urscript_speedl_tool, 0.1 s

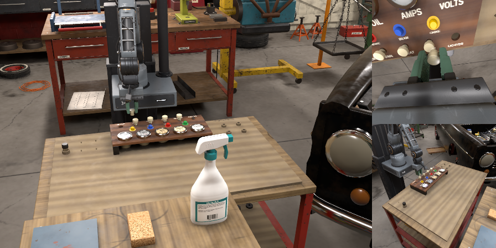R -230 704 1533, -1 100 -1, -98 -1 -22, 22. Base. Camera 845, 0 45 89, 100 0 0

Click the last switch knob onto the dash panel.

speedl(in_tool([-0.003, -0.275, -0.006, 0.00, 0.00, 0.00]), a=5)
rq_move(227)
set_base([0.000, 0.000, 0.00])
